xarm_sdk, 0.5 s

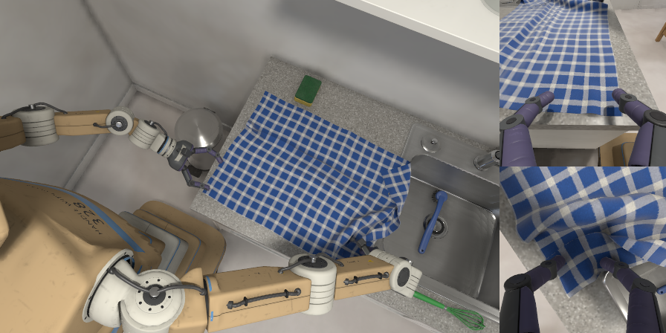R 309 -670 930, 14 22 -97, 85 -53 0, 46, tips 0 -32 146, 0 31 147. L 351 -173 955, 3 -85 -53, -100 -4 0, 78, tips 0 48 146, 0 -47 146. Camera 142 -389 1956, 27 12 -96, 43 -90 1
right.set_servo_cartesian([308.8, -670.2, 930.3, -179.9, -15.1, 57.7])
right.set_gripper_position(313)
right.move_thumb(0.0, -31.8, 146.2)
right.move_index(0.0, 31.2, 146.5)
left.set_servo_cartesian([351.4, -172.5, 955.1, -179.7, -57.8, -88.0])
left.set_gripper_position(526)
left.move_thumb(0.0, 47.8, 145.8)
left.move_index(0.0, -46.8, 146.3)

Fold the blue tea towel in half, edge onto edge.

right.set_servo_cartesian([308.0, -670.1, 926.7, -179.9, -15.1, 57.7])
right.set_gripper_position(314)
right.move_thumb(0.0, -31.9, 146.3)
right.move_index(0.0, 32.1, 146.3)
left.set_servo_cartesian([351.4, -172.4, 955.0, -179.7, -57.8, -88.0])
left.set_gripper_position(529)
left.move_thumb(0.0, 48.0, 145.8)
left.move_index(0.0, -47.2, 146.3)
